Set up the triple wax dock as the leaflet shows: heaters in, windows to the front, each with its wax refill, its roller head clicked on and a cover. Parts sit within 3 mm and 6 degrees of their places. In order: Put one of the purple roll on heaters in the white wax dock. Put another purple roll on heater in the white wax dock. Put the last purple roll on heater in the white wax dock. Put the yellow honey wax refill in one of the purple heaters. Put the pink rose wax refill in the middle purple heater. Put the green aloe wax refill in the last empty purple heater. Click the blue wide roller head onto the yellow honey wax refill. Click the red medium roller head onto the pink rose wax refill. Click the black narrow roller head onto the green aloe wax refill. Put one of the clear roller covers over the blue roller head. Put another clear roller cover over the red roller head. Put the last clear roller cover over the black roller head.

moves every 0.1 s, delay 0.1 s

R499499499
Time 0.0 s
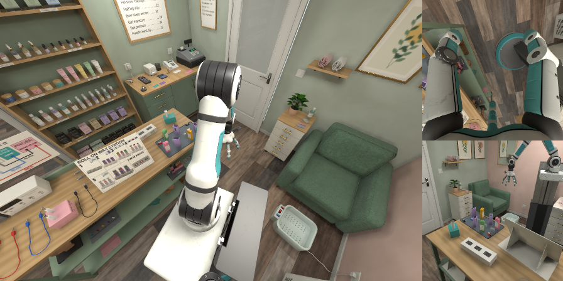C550 R525687396500600500460500408158t500410647i585472647m553573647r447573647l415472647e507545335 E433550

B502498498
B508494494
B517488488
B526482482
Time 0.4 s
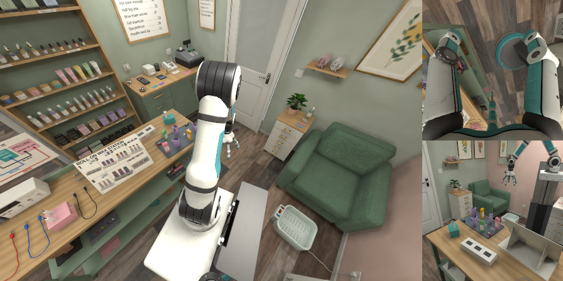C550 R525687396500600500460500408158t500410647i585472647m553573647r447573647l415472647e507545335 E433550

B533477477
B539472472
B544468468
B548464465
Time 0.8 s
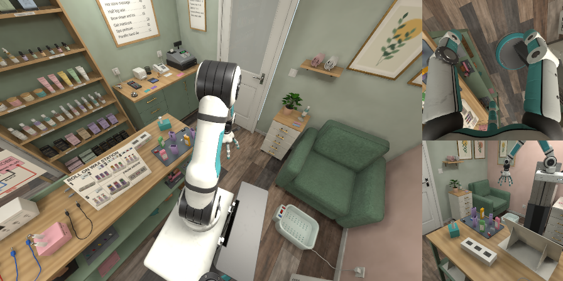C550 R525687396500600500460500408158t500410647i585472647m553573647r447573647l415472647e508545333 E433550

B551462463
B553461461
B553461461
B551462462
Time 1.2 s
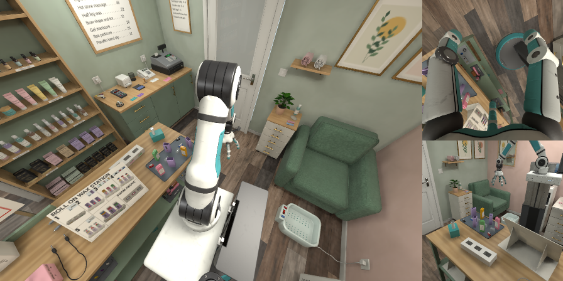C550 R525687396500600500460500408158t500410647i585472647m553573647r447573647l415472647e508545332 E433550

B549464464
B545467467
R501499498 B540471471
B534476476
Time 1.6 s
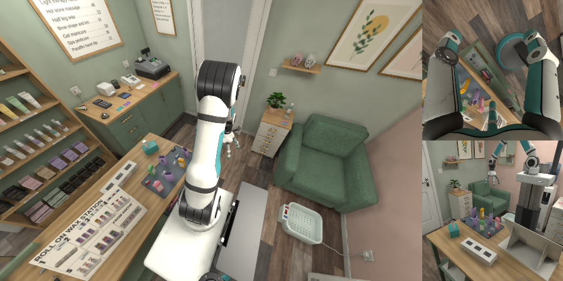C550 R525687396500600499460500408158t500410647i585472647m553573647r447573647l415472647e509545332 E433550

B527481481
B519487486
B510493492
hold
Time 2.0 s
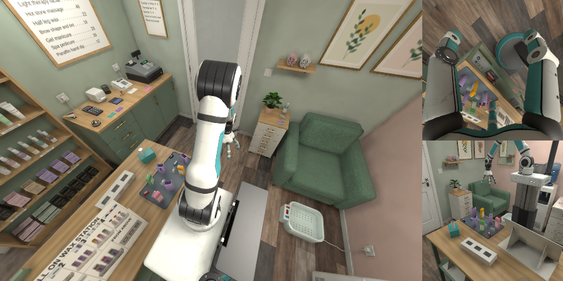C550 R525687395500600499460500408158t500410647i585472647m553573647r447573647l415472647e508545333 E433550

hold
hold
hold
hold
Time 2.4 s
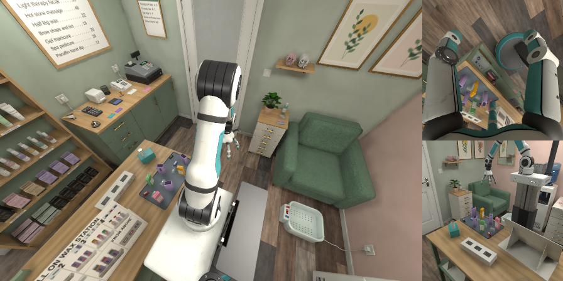C550 R525687396500600500460500408158t500410647i585472647m553573647r447573647l415472647e507545335 E433550

E506500
E527501
E559503
E593505
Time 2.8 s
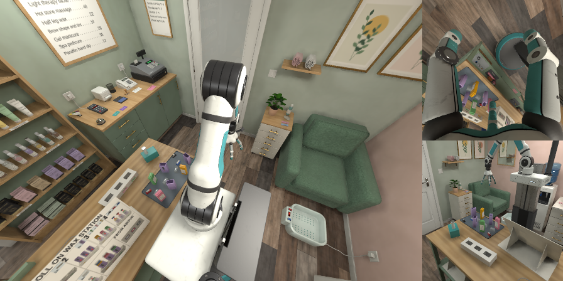C550 R535687394500600500455500411158t500410647i585472647m553573647r447573647l415472647e513545334 E437550

E619506
E632507
E629506
E612505
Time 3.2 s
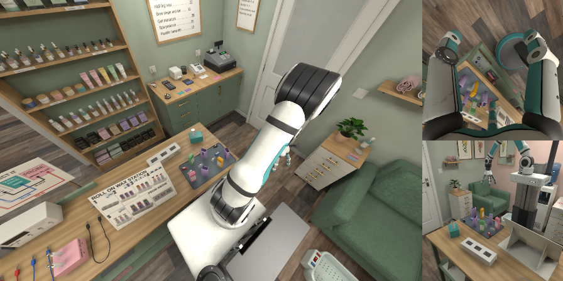C552 R607687360500600500418500443158t500410647i585472647m553573647r447573647l415472647e560545318 E465552

E582504
hold
hold
hold
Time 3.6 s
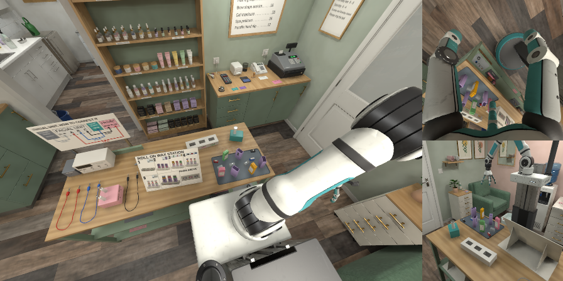C553 R644686318500600500403500474158t500410647i585472647m553573647r447573647l415472647e585544294 E485553

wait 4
Ri501500500l499500500
Ri507498497l493498497
Ri514496493l486496493
Ri523493485l477493485
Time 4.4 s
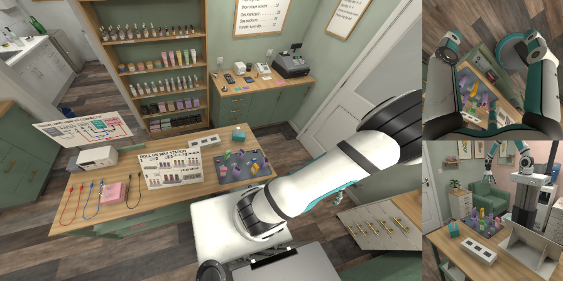C553 R645686316500600500403500475158t500410647i587472646m553573647r447573647l413472646e585544293 E486553

Ri519494487l481494487
Ri513495490l487495490
Ri508497494l492497494
hold
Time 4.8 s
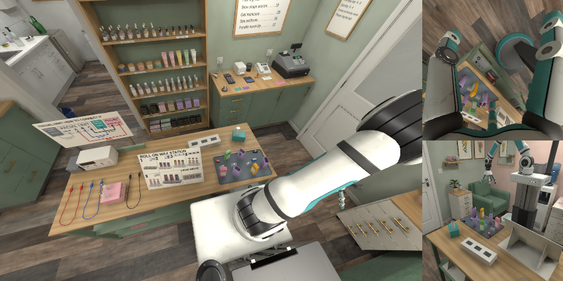C553 R645686316500600500403500475158t500410647i609465633m553573647r447573647l391465633e585544293 E486553

hold
R496502506500501500500t500503500m498498500r502498500
R492505513t500506500m496495500r504495500
R488510523500502500500t500509500m495493500r505493500
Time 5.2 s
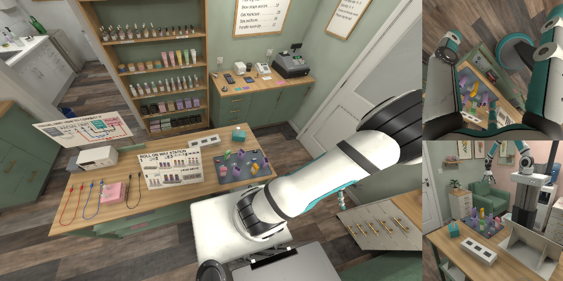C553 R644687317500600500403500476158t500411647i611464631m553572647r447572647l389464631e585544294 E486553

R485514531500504500500t500510500m494492500r506492500
R482516537500504500500t500510500m494491500r506491500
R480516540500504500500t500507500m494491500r506491500
R479517539500504500500t500505500m494491500r506491500
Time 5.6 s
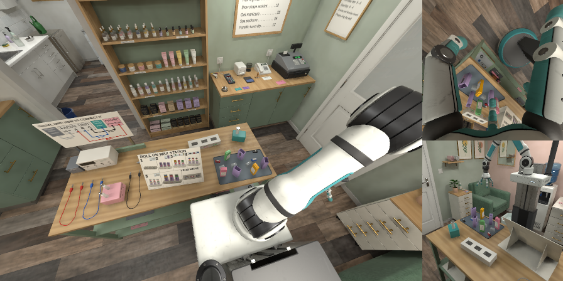C553 R639692330500600499402500480139t500423647i611464631m546563647r455563647l389464631e586547301 E486553

R479517538501504500500t500505500m494491500r506491500
R481517539501504500500t500506500m493491500r507491500
R481517540501505500500t500507500m493491500r507491500
R480517541501505500500t500508500m493491500r507491500
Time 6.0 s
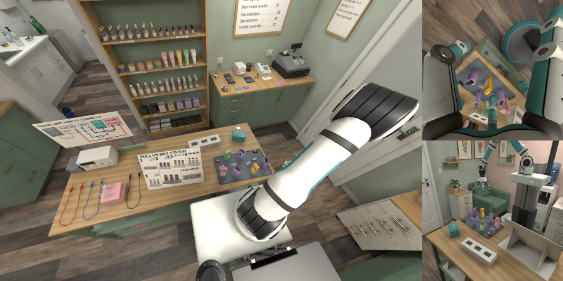C553 R630700347500600499401500486117t500430647i611464631m538552647r462552647l389464631e586552312 E486553

R479517541501504500500t500508500m493491500r507491500
R479517540501504500500t500508500m493491500r507491500
R480517538500504500500t500508500m493490500r507490500
R481517537500504500500t500508500m493490500r507490500
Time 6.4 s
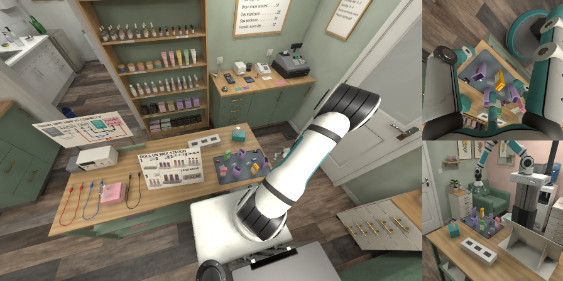C553 R622708365500600499400500493094t500439647i611464631m530542647r470542647l389464631e585560324 E486553

R481518537501504500500t500509500m496494500r504494500
R481518536501504500500t500510500m497495500r503495500
R482516533501504500500t500511500m498497500r502497500
R486511526501503500500t500512500
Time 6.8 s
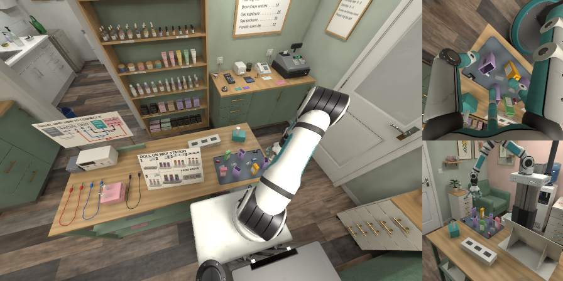C553 R613716381500600499400500500073t500450647i611464631m524533647r476533647l389464631e582569335 E486553

R491506517501502500500t500504499m497496499r503496499
R496502508t500513496i499500501m492489496r508489496l501500501
Rt500503500i502500498m499500500r501500500l498500498
R499499498m501502501r499502501
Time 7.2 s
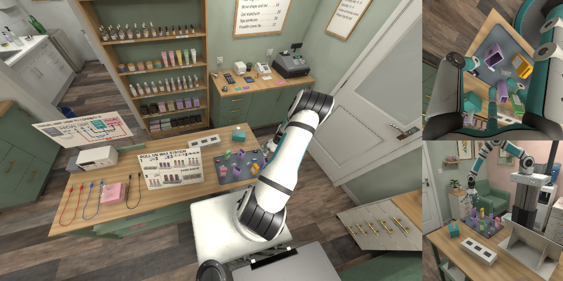C553 R609720390500600499400500503058t500460646i611464631m521528646r479528646l389464631e580573340 E486553

hold
R499500499i503499497l497499497
R499504498m501501500r499501500
R499510497
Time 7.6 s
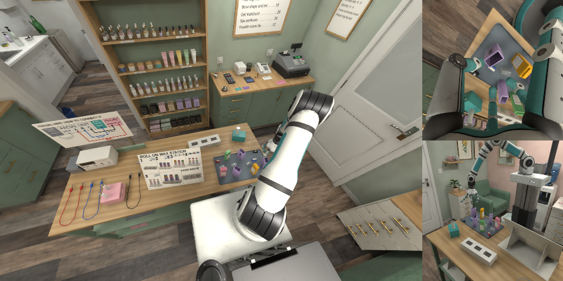C553 R609720390500600500400500503058t500462647i610465632m521530647r478530647l390465632e580574340 E486553

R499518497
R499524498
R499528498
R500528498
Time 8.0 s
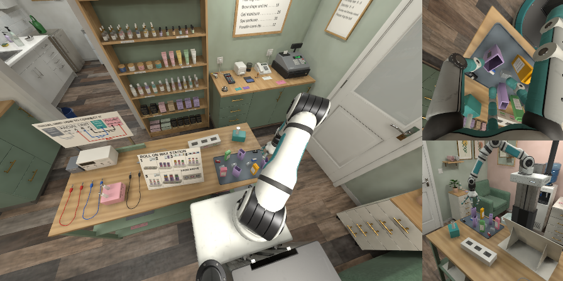C553 R609728389499600499400499503059t500462647i612464630m522530647r478530647l388464631e581579343 E486553

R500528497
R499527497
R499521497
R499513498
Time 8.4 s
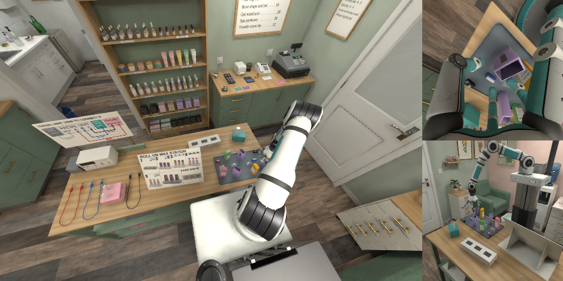C553 R609740388499600499400499503060t500462647i612464630m522531647r478530647l388464630e583589346 E486553

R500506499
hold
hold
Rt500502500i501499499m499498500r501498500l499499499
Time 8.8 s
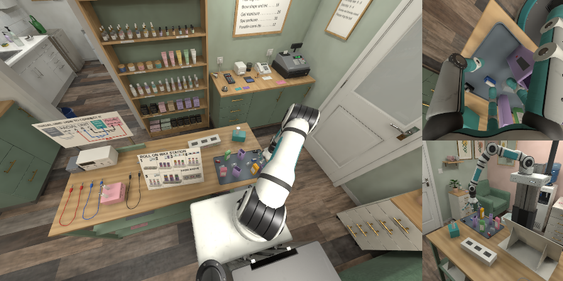C553 R609745388499600499400500503060t500462647i612464630m522531647r478530647l388464630e584592347 E486553

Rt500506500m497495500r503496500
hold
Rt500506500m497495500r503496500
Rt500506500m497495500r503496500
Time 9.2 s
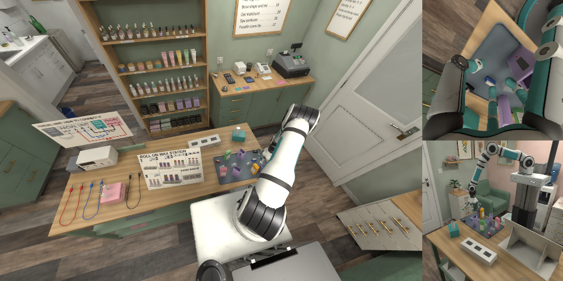C553 R609744388500600500400500503052t500467647i612463630m520528647r480528647l388463630e584592347 E486553

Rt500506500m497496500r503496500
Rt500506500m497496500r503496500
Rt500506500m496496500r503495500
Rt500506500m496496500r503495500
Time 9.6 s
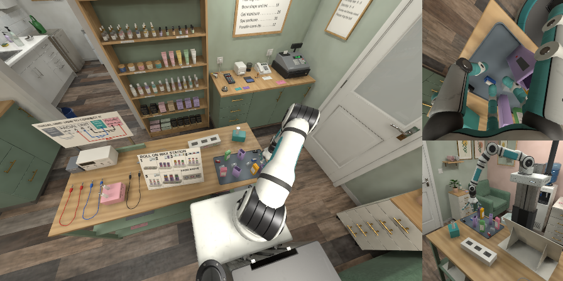C553 R609744388500600500400500503040t500474647i612463630m517523647r483523647l388463630e584592347 E486553

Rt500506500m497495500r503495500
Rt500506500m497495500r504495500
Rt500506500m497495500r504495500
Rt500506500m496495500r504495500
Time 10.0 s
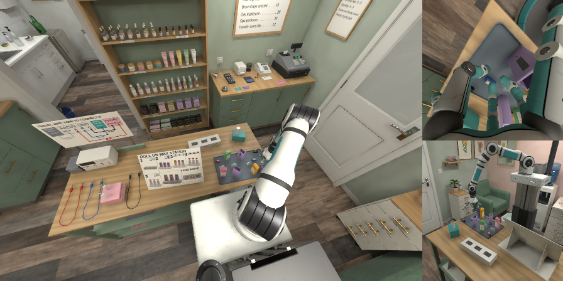C553 R609744388500600500400500503027t500481647i612463630m513518647r486518647l388463630e584592347 E486553

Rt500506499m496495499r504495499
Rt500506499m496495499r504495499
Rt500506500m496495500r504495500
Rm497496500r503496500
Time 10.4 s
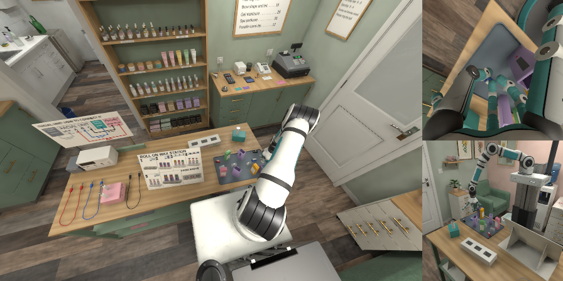C553 R609744388500600500400500503012t500488646i612463630m509512647r491512647l388463630e584592347 E486553

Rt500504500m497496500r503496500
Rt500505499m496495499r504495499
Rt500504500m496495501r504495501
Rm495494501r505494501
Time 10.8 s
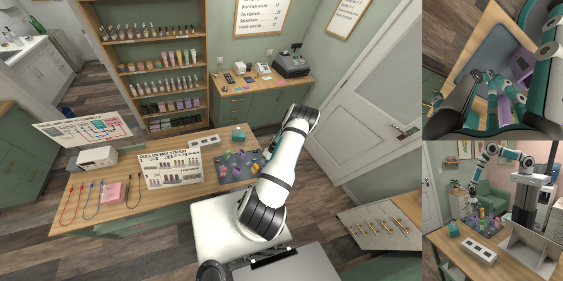C553 R609744388500600500400500503003t500494647i612463630m507508647r493508647l388463630e584592347 E486553

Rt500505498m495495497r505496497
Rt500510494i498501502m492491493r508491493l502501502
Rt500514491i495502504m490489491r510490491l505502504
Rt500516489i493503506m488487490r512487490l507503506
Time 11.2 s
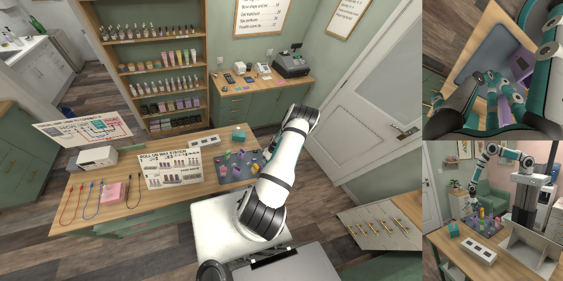C553 R609744388500600500400500503000t500495647i612463630m506505649r494506649l388463630e584592347 E486553

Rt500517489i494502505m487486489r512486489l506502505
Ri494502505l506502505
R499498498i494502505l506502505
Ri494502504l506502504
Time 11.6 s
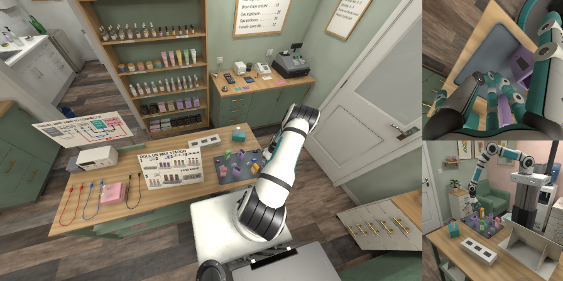C553 R609744388500600500400500503000t500496646i605466636m506505649r494505649l395466636e584592347 E486553

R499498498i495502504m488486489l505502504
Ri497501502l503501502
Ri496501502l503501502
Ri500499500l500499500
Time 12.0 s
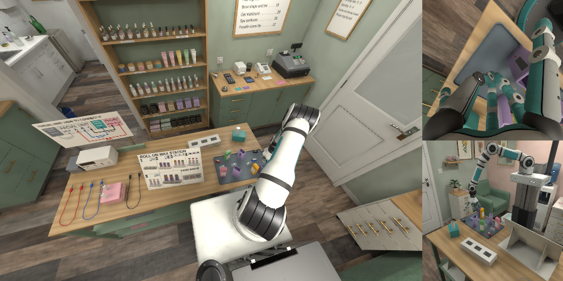C553 R609744388500600500400500503000t500496646i600468640m506505649r494505649l400468640e584592347 E486553

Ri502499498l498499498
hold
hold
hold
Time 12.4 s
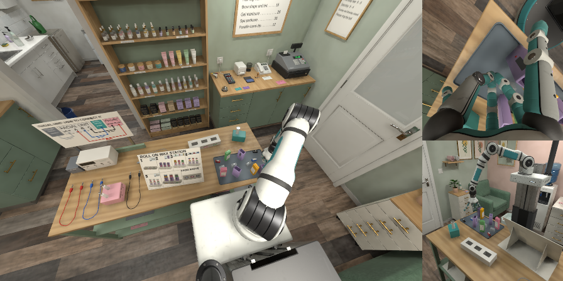C553 R609744388500600500400500503000t500496646i596468642m506505649r494505649l403468642e584592347 E486553

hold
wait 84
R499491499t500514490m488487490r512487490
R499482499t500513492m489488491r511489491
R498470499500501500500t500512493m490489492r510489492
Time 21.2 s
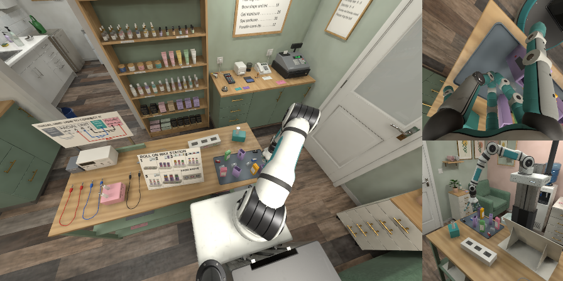C553 R609743388500600500400500503000t500496646i595469643m506505649r494505649l405469643e584591346 E486553

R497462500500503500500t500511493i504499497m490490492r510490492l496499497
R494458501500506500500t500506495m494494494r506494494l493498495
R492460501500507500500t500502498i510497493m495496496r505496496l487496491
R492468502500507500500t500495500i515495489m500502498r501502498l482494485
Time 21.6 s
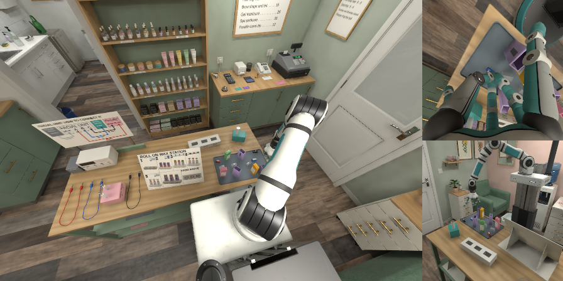C553 R608728388500600500400500508000t500496646i595469643m506505649r494505649l405469643e581579343 E486553

R493478502499507500500t500491500m502505498r498505498l484495487
R496489500t500489500m504508498r496508499
R498496500500501500500t500488500m505510499r495510499l494498495
Rt500488500i504499496m506511500r494511500l497499497
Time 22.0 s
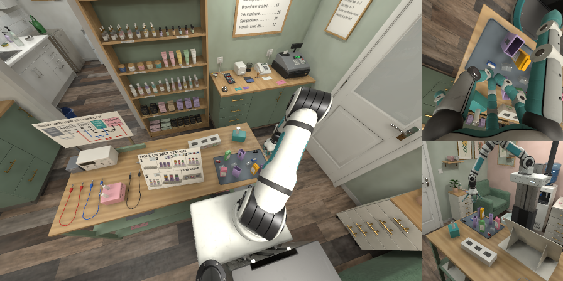C553 R605718390500600499401500517008t500488646i608465634m508509646r492509646l390464632e577571340 E486553

R500499499t500488500i504499496m507511500r493511500
Rm506508501
hold
Rt500498501i502499498
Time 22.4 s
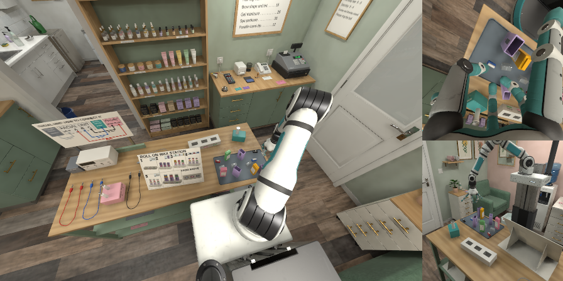C553 R605718390500600499401500517035t500474646i609465633m515520646r485521646l387463629e577571340 E486553

Rt500490504i499500501m506508503r494508503l504501503
Rt500472506i491503507m517524506r483524506l512504510
Rt500451503i482506511m529540503r471540503l521507514
Rt500450497i479507512m531543497r469543497l523508514
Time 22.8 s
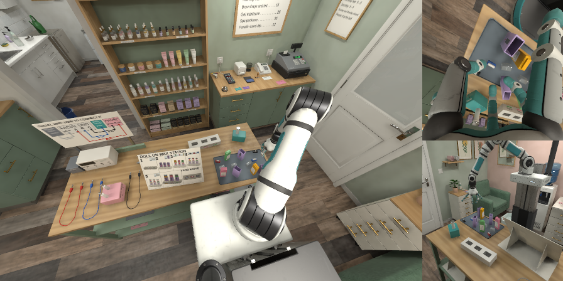C553 R605718390500600499401500517057t500463650i607465634m521529650r479529649l391464632e577571340 E486553

Ri484505508r477531495
Rt500481495r488516495
Rl504501502
hold
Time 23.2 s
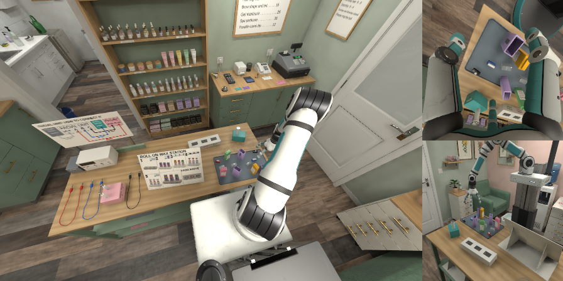C553 R605718390500600499401500517158t500413648i587472646m551570648r448571648l413472646e577571340 E486553

hold
R498499499500503500500t500504500i498501500m499499500r501499500l502501500
R495499500500506500500t500506500i495502500m497496500r503496500l505502500
R493500502500510500500i495502500
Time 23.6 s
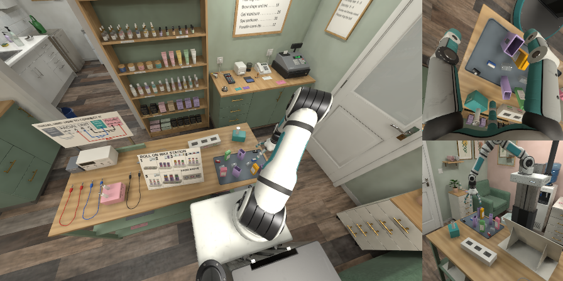C553 R605718390500600499402500518158t500410647i585472647m552572647r448572647l415472647e577571340 E486553

R491501503500513500500t500504500i495501500r502497500l505501500
R490501503500515500500t500503500i495501500m498497500r502497500l505501500
R489501504500517500500t500504500i495501500m497496500r503496500l506502500
R489501504501517500500t500507500i496502500r505493500
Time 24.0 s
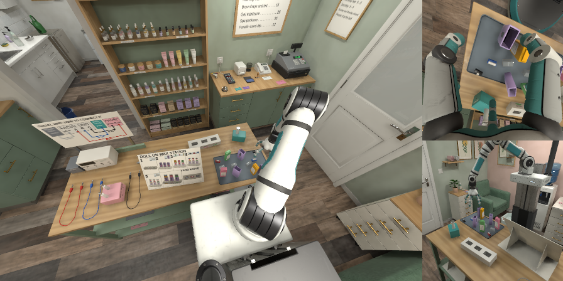C553 R601719391500600499407500536151t500416647i579474647m549567647r451568647l421474647e575572341 E486553

R489501504501517500500t500509500i495502500m497497500r503496500l505502500
R490500504500517500500t500509500m496495500r502497500l504501500
R490500504500516500500t500507500i495502500r502497500l505502500
R490501504500516500500t500506500i493502500m496494500r504494500l504501500
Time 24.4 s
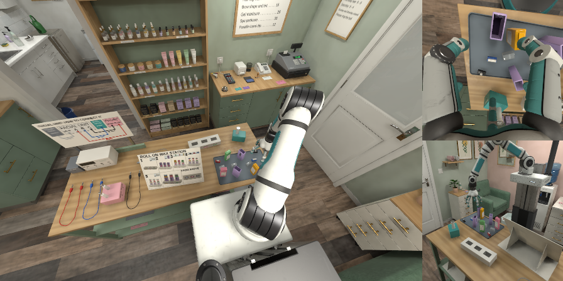C553 R597720393500600500419500559136t500426647i573476647m545563647r455562647l427477647e573572343 E486553

R489501504500517500500t500506500m496493500r506492500l505502500
R489501505500517500500t500506500i493502500m494492500r506491500l507502500
R489501504500517500500t500505500m494492500r505493500l509503500
R490501504500517500500t500505500i493502500m495493500r502497500l511503500
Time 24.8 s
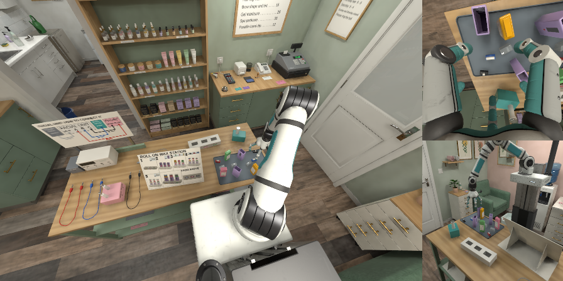C553 R592721396500600499436500577119t500433647i566478647m540555647r460554647l433478647e570573344 E486553

R490501504500516500500t500505500m498497500r503497500l510503500
R489502504500516500500t500506500i493502500m498497500r502497500l505501500
R489502504501517500500t500506500i491503500m497496500r503496500l505502500
R490501504501517500500t500507500i490504500m495493500r504494500l505502500
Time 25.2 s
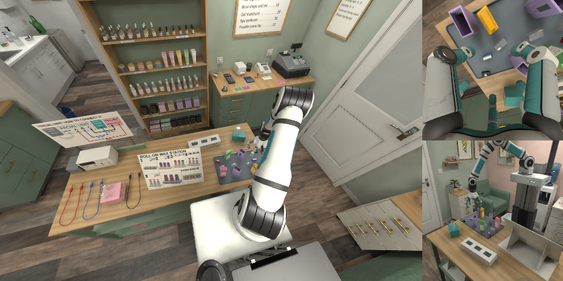C553 R588722398500600499458501591106t500440647i560480647m536549647r464550647l444482647e568574346 E486553

R490501504500516500500t500507500i490504500m497496500r506492500l506502500
R490501504500516500500i495502500m497496500r507491500
R490500504500517500500t500505500i495501500m497496500r503496500l505501500
R490500504500517500500t500505500i495501500r503496500l505502500
